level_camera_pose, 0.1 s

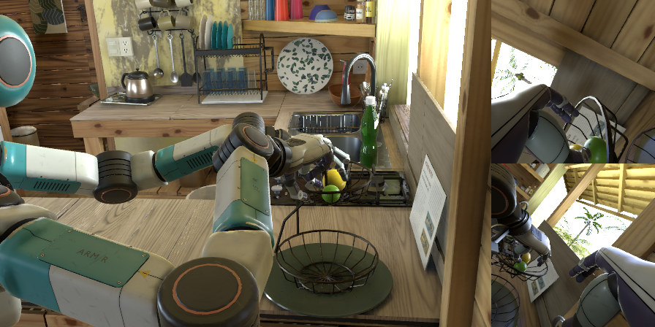R 102 372 888, 37 85 38, 59 -53 61, 63, tips 15 8 122, 24 87 123, 6 87 123, -8 31 78, -18 33 70. L 165 458 1087, 44 83 34, -90 39 22, 47, tips 15 -16 122, 24 -78 123, 6 -79 123, -8 -31 75, -18 -32 67. Camera 757, -2 35 94, 100 6 0
R526593472537585538559447561063t500500500i500500500m500500500r500500500l500500500 L541614522544583534410539522047t500500500i500500500m500500500r500500500l500500500

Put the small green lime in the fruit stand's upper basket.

R525593472537585538559447561063t500499500m500501500r500500499 L538604521544583534410538522047r500499502l500500503
